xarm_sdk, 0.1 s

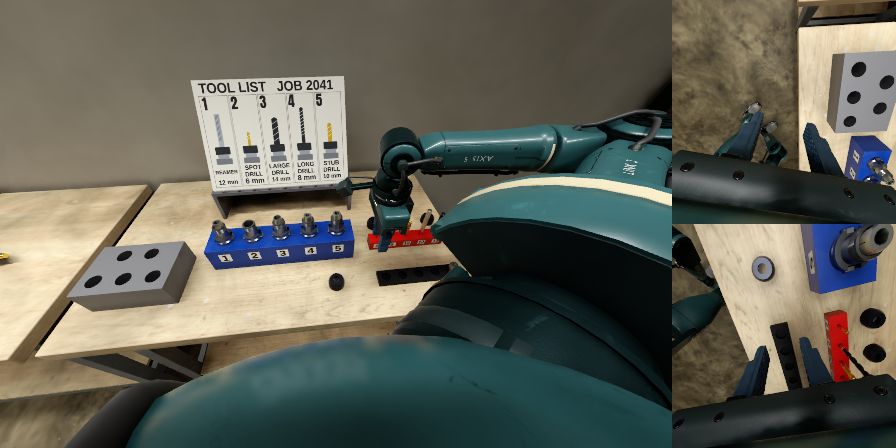R 277 -339 956, 0 0 -100, 83 -56 0, 38. L 493 266 1052, 0 0 -100, 64 -77 0, 50. Base. Head -40 46. Camera 91 -52 1339, 53 -45 -72, -64 -76 0
right.set_servo_cartesian([277.2, -339.0, 955.9, 179.9, -0.2, 55.9])
right.set_gripper_position(293)
left.set_servo_cartesian([492.9, 266.1, 1051.8, -180.0, 0.0, 40.0])
left.set_gripper_position(385)
base.move(0.0, 0.0, 0.0)
head.move(-40.1, 45.7)

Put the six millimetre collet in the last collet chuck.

right.set_servo_cartesian([249.3, -373.0, 944.9, 180.0, 0.0, 55.9])
left.set_servo_cartesian([492.8, 266.2, 1051.8, -180.1, -0.2, 40.0])
